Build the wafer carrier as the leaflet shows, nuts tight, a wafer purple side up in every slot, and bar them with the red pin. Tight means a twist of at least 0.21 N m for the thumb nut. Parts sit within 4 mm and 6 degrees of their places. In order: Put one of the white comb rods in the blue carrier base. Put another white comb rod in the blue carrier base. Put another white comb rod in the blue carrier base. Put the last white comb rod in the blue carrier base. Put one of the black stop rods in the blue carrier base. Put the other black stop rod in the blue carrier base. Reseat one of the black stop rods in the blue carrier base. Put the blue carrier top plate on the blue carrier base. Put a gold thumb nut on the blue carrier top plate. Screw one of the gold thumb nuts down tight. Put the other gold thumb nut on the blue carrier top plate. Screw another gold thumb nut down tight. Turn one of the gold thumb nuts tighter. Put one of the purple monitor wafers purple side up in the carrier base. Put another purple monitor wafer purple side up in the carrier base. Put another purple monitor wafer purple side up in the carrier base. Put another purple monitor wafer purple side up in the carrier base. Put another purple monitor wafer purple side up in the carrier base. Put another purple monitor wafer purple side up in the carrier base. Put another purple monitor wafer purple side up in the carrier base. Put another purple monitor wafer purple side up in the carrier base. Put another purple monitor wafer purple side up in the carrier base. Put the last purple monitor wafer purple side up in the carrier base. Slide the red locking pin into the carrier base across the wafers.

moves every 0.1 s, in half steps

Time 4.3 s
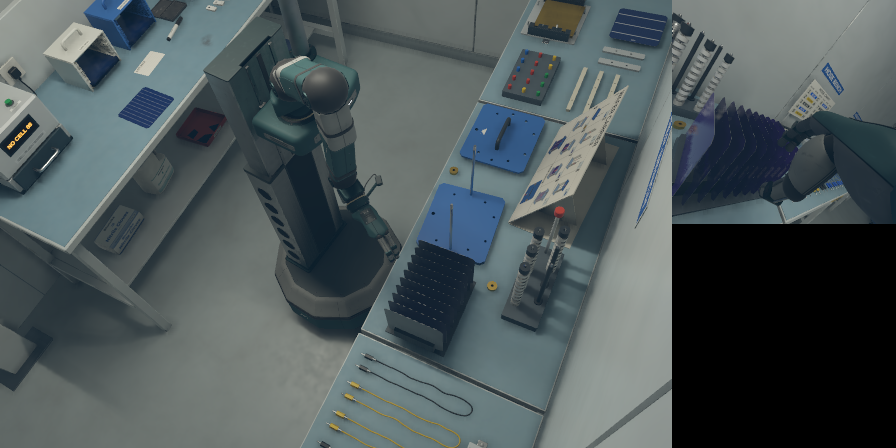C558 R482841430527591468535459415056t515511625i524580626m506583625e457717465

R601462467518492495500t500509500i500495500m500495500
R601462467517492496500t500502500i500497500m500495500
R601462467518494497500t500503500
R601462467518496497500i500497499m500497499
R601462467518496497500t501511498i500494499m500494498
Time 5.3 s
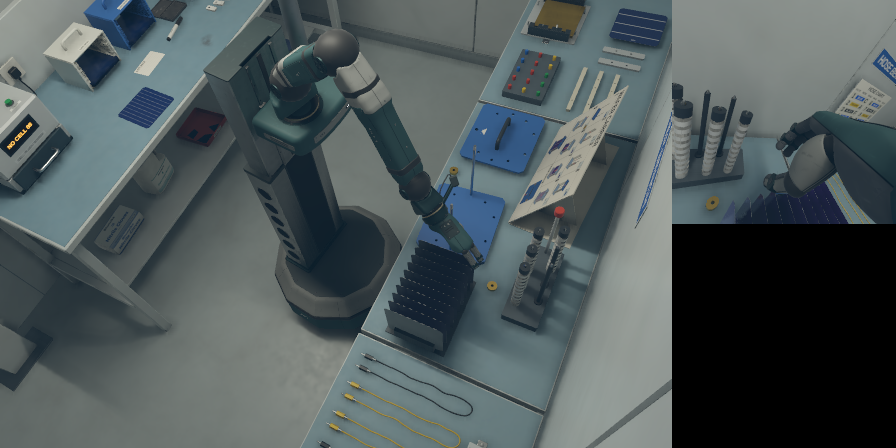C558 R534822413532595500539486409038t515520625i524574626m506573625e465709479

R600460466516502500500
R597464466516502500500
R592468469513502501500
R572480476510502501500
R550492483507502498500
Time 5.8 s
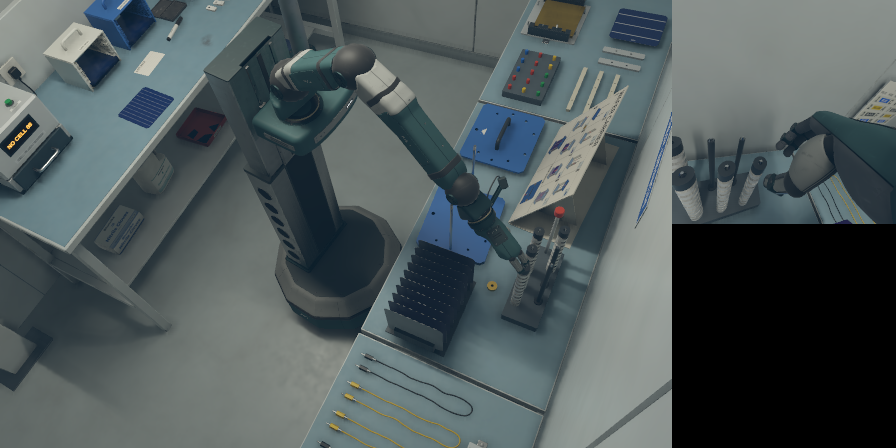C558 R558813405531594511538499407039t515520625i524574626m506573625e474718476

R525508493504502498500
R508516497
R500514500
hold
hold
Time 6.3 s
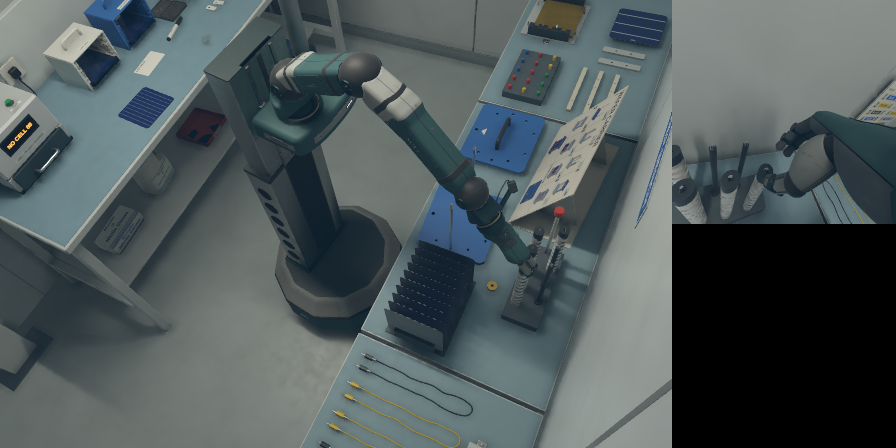C558 R561816404532594513537500407039t515520625i524574626m506573625e476722475

hold
R504510498
R507522498
R511536496500498500500
R513542498
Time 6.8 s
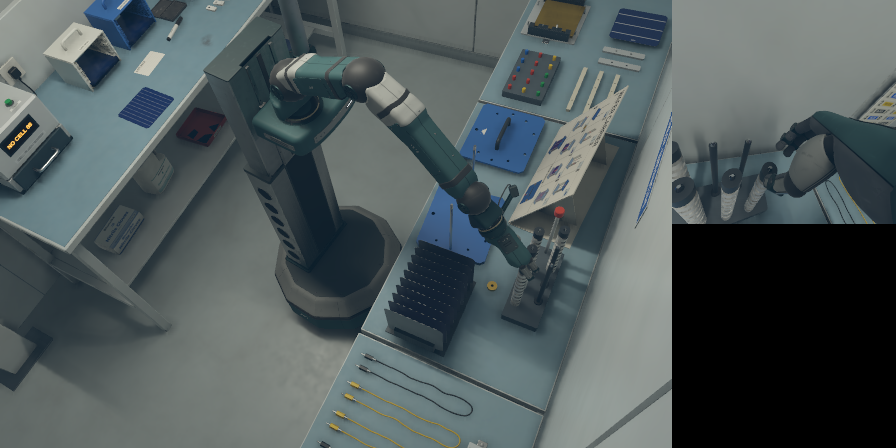C558 R563821403532594513537500407039t515520625i524574626m506573625e478725474

R510546498
R506544500
R501536499499500499500
R500530500
hold
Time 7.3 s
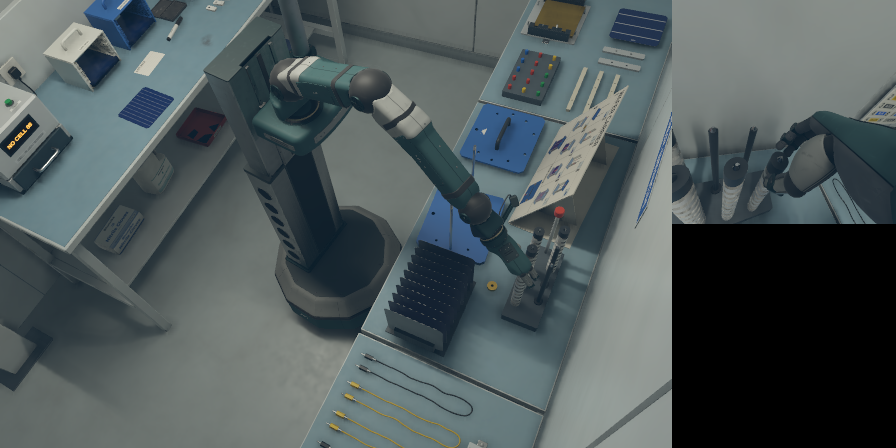C558 R564830403532594513538500407039t515520625i524574626m506573625e480732472

R500506500
hold
Rt500506500i500493500m500495500
hold
Rt500506500i500493500m500495500
Rt500505500i500493500m500495500
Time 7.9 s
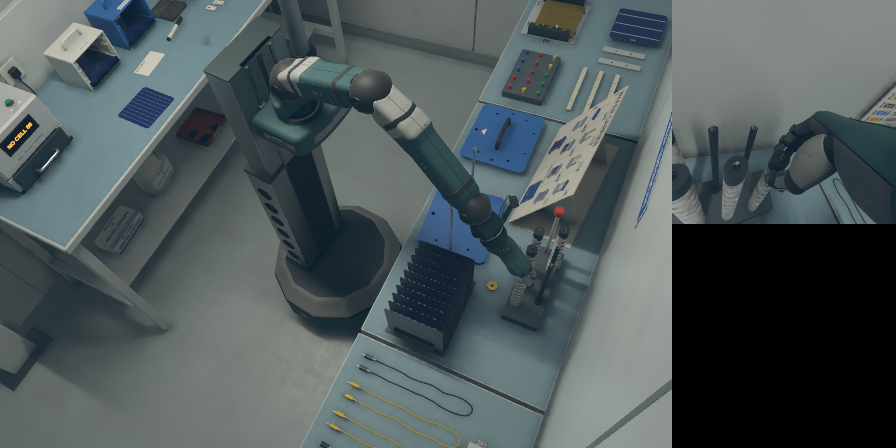C558 R564831403532594513538500407027t515525625i524567626m506569625e480732472

Rt500505500i500493500m500495500
Rt500505500i500493500m500495500
Rt500500499i500498499m500495500
Rm500495500
Rt500507498i499494498m500499499
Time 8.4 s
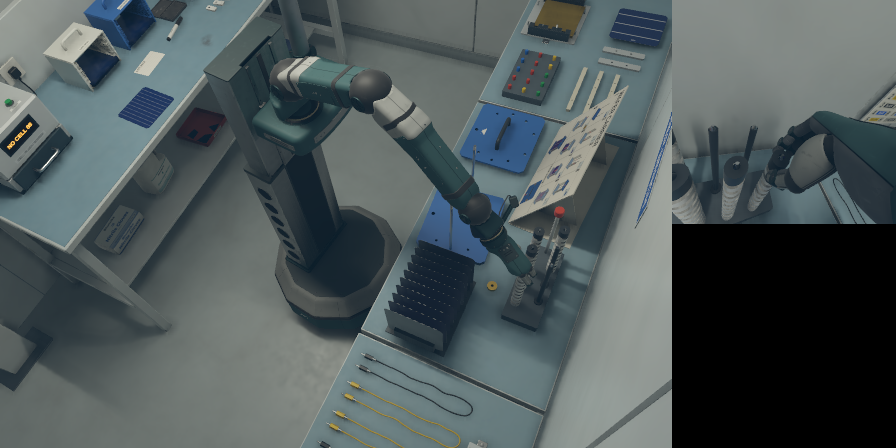C558 R564831403532594513538500407021t515526625i524562626m506562626e480732472

Rt501515497i499492498m500498498
Rt501517497i499492499m500497498
Rt502515497i499492498m500495498
Ri498490497
hold
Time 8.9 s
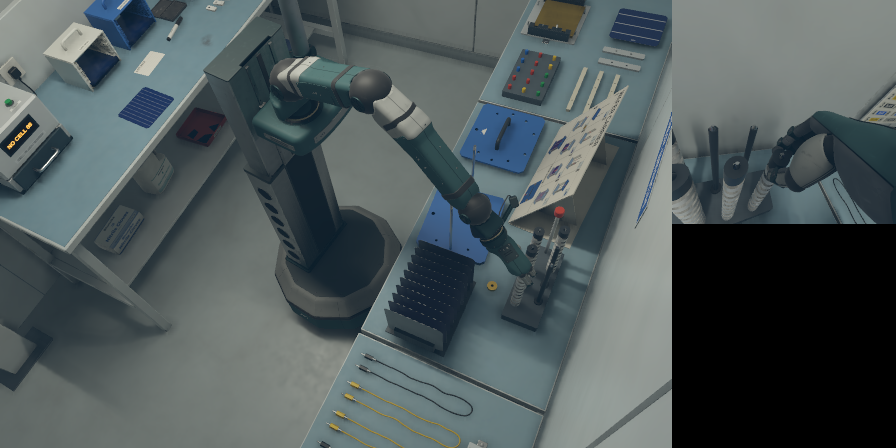C558 R564831403532594513538500407019t515528625i525561626m506563625e480732472

hold
R500490500t502515496
R500480500m500494498
R500460500t502516496i498490497
R496450502t502516495m500494497
R486452507t502517495i498489496m500493497
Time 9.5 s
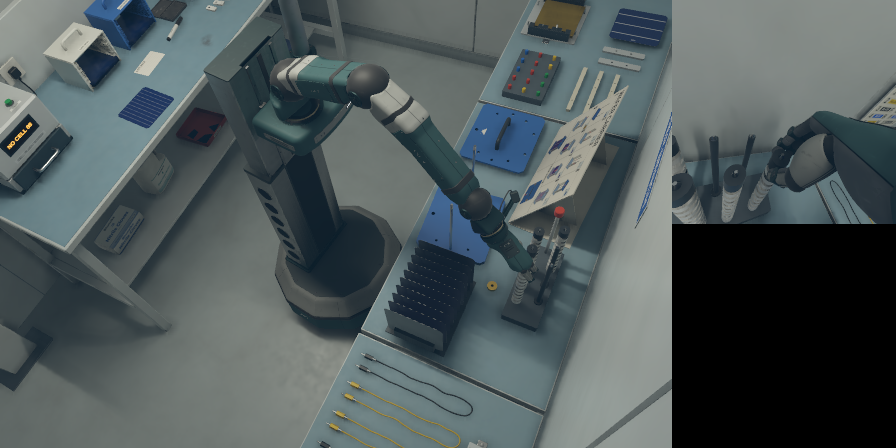C558 R564824403532594513538500407018t515528625i525561626m506563625e479728473

R473468516t503518495
R460482536
R453492560500498500500m499493497
R451498582500496500500
R453500595500494500500
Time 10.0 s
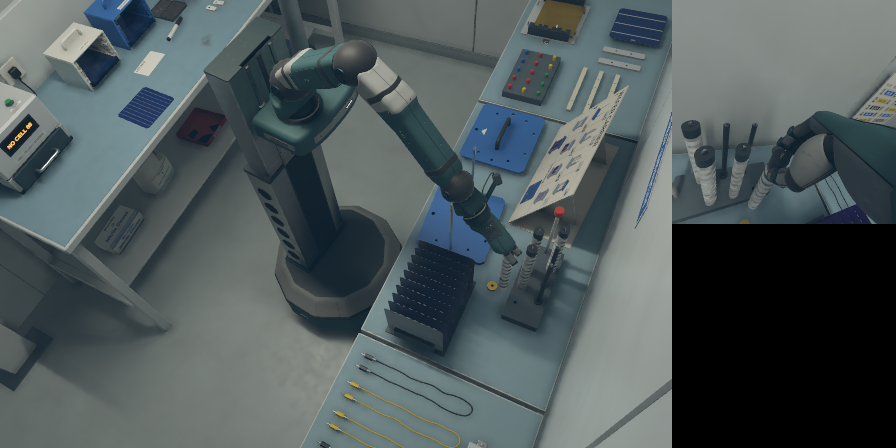C558 R554820415532594512539499408018t515529625i525561626m506562625e473715479

R458500602501492501500
R462500603501490501500
R465500606501488501500
R468500608501488501500
R473500609501486501500
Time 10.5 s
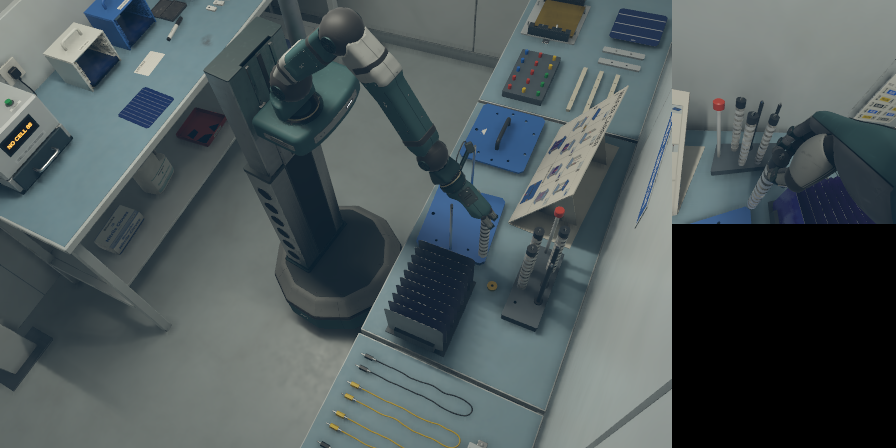C558 R544820441531594515546499411018t515529625i525561626m506562625e468703491

R475500609501484501500
R477500610501484501500
R477500610501482501500
R478502612500482500500
R481500612500480500500
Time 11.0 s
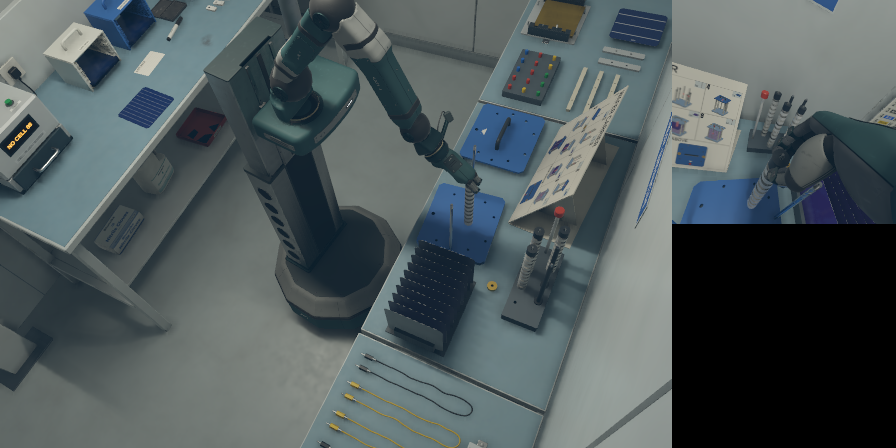C558 R537820469528594519559499419018t515529625i525561626m506562625e464696502

R484500611501480501500
R484500611501478501500
R486500603501480501500
R490500590501482499500
R494510567501486499500
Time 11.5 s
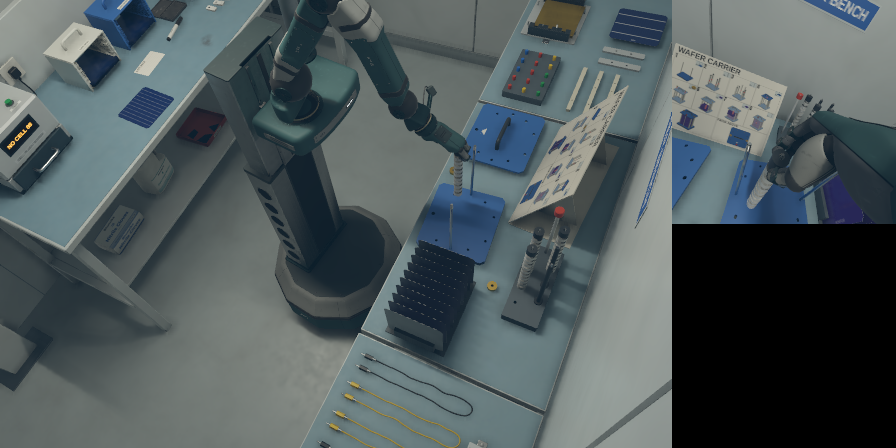C558 R532820494524594524572499431018t515529625i525561626m506562625e461692512

R497522546500490500500
R500536524501494501500t504518495i497488497m500494498
R501542511
R502536504
R501524501
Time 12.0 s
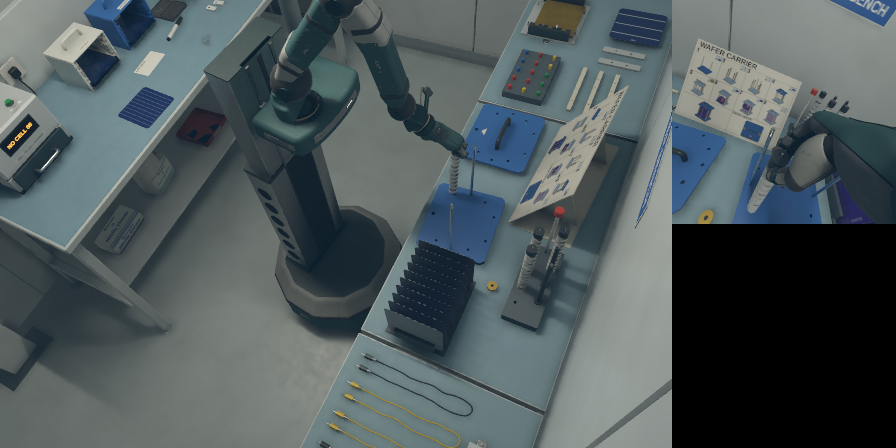C558 R532828500523594525575500434018t516529625i525561627m506562625e469697511

R500510500
hold
hold
R500500500
R503500500
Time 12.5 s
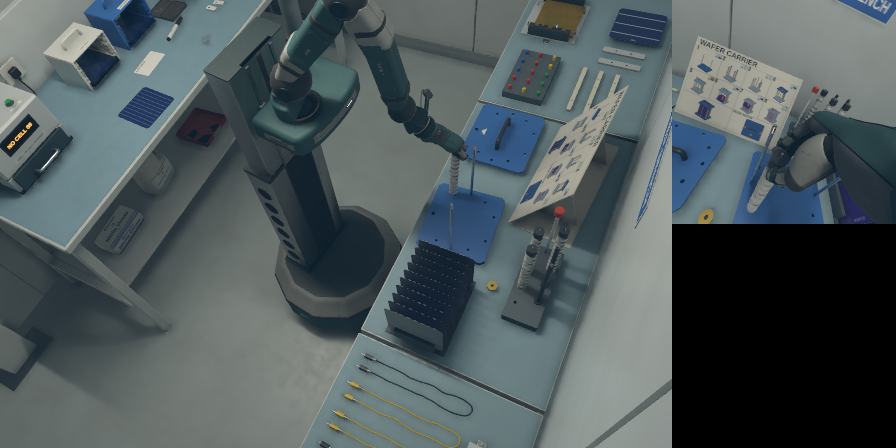C558 R532830500523594525575499434018t516529625i525561627m506562625e471698511

R504500498
R504498498
R504500498
R503502500
R503506500
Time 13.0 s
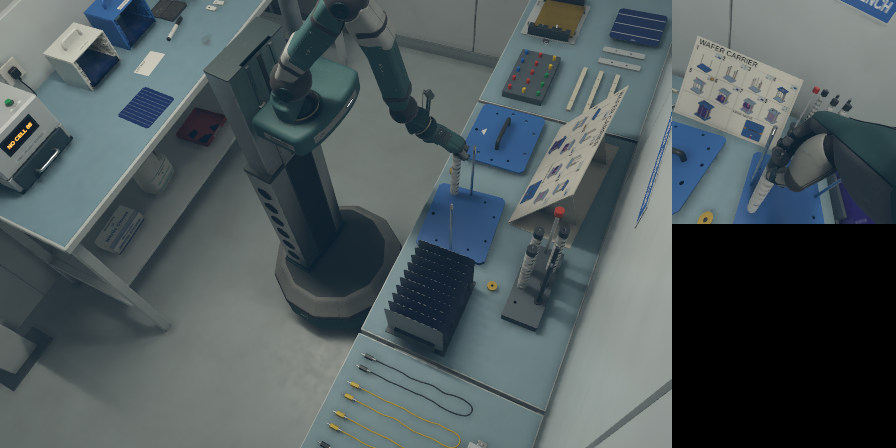C558 R533830500523594526575499434018t516529625i525561627m506562625e472698511

R500508500
R497508500
R496508502
R496508502
R497510500
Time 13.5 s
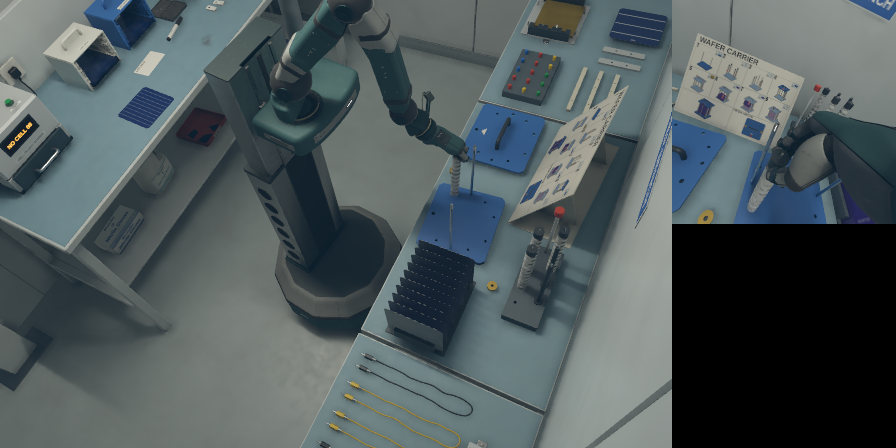C558 R533833500523594526575500434018t516529625i525561627m506562625e474700510

R497510500
R497508500
R497506500
hold
hold
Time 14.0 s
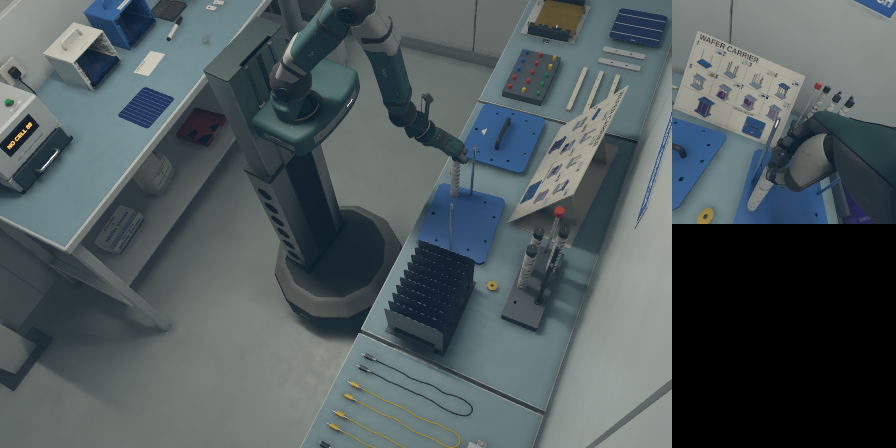C558 R532834500523594525575499434018t516528625i525561627m506562625e475701510

hold
R500500500
hold
hold
hold
Rt502518494i497487495m500495498
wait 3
R500498500t502517495i498488496m500496498
R500500500t501508498i499494498m500498499
Rt501500500i500501500m500501500
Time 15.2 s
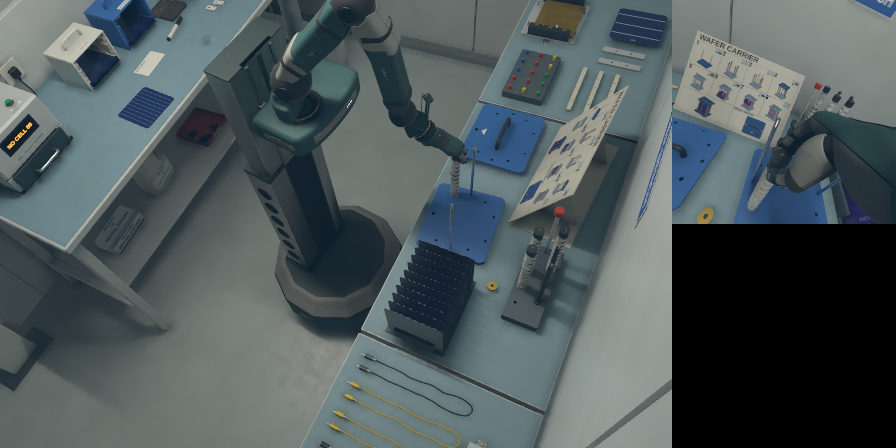C558 R532834500523594526575499434018t515528625i525561626m506562625e475701510

Rt500498500i499503500m500502500
Rt500496500i499504500m500504500
Rt500490500i499513499m500510500
hold
Rt500497500i500507499
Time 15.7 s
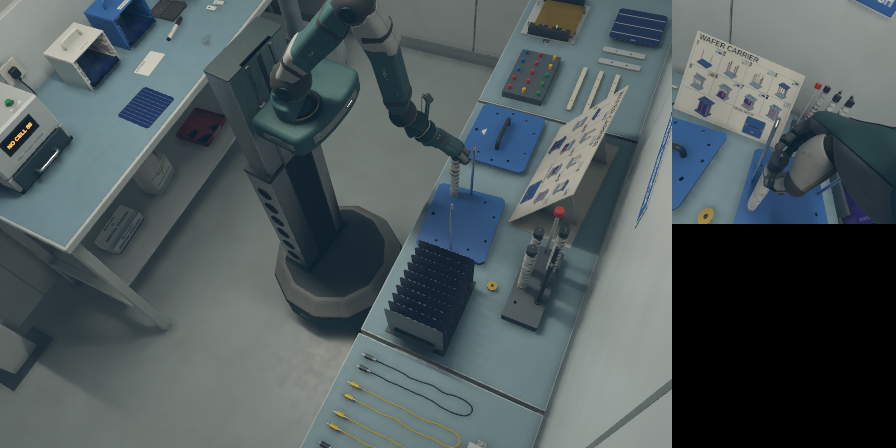C558 R532834500523594526575499434038t515519625i524573626m506571625e475701510

Rt500501500i500501500
R500492500t500503500i500498500
R500480500
R499464499
R500452497t500499500i500501500
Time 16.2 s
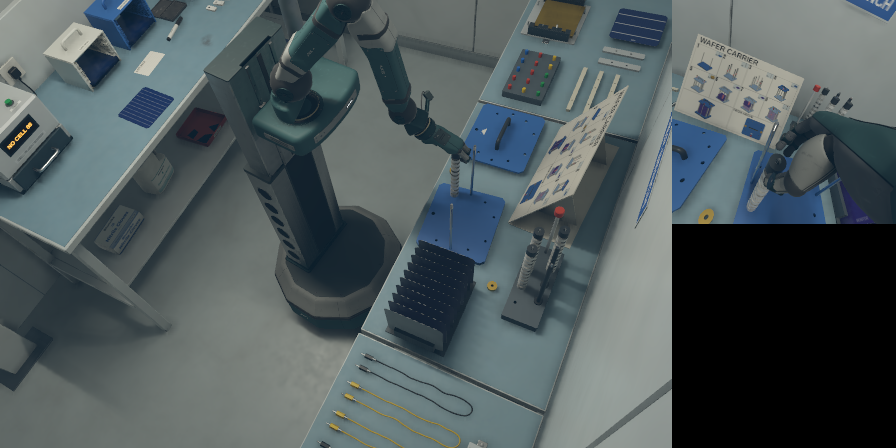C558 R532830500523594526575499434037t515521625i524573626m506573625e471698511

R509458481500504500500
R520474456500510500500
R533486430501516499500
R540490410501520499500
R542492398501520499500
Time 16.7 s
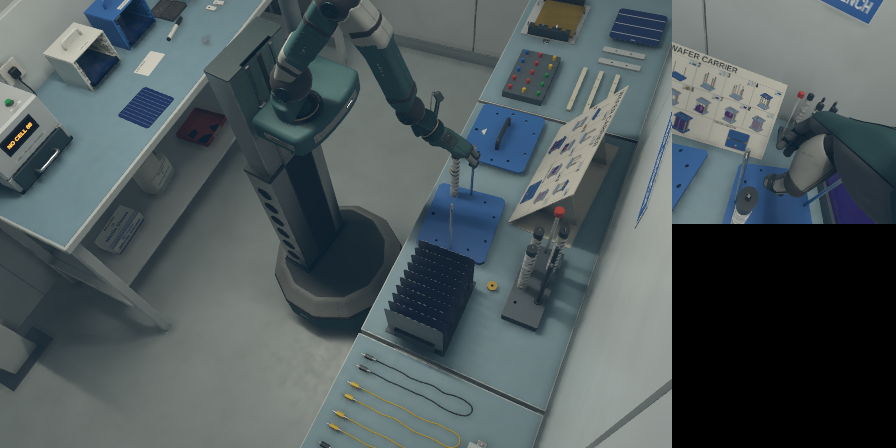C558 R538824487526593524568500427039t515520625i524574626m506573625e467696508

R542494395501520499500
R543494394501518499500
R545492395500518497500
R543492394500516497500
R542492395500516497500
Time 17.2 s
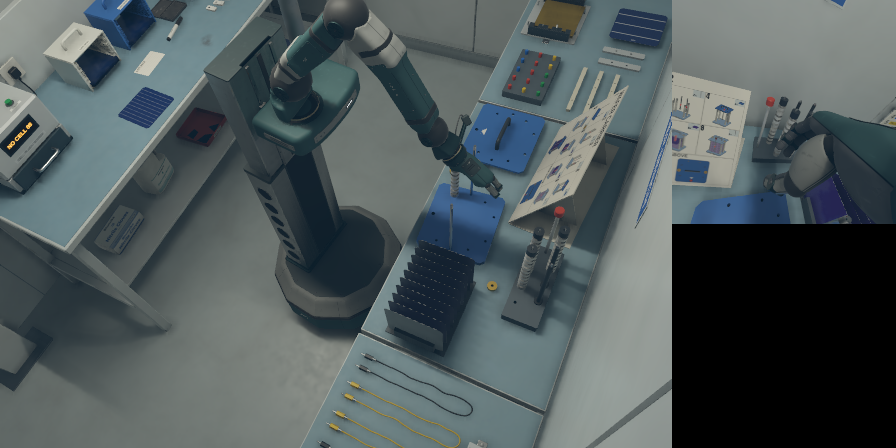C558 R550822461531593521555500417039t515520625i524574626m506573625e471702498

R542492395500516497500
R545492395500514497500
R545492395500514497500
R545492395500512497500
R543492397500512497500
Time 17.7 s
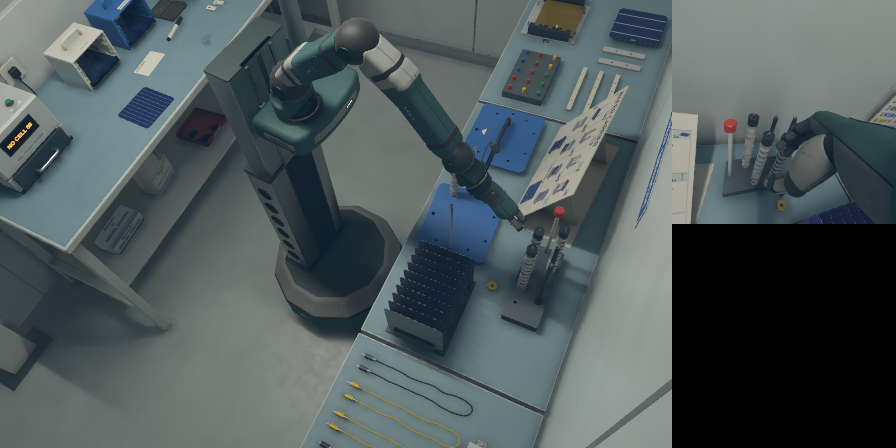C558 R562820435535592518545500411039t515520625i524574626m506573625e476712487

R544492400500512497500
R536498414501510499500
R526506438500506497500
R515514462499504499500
R506520484
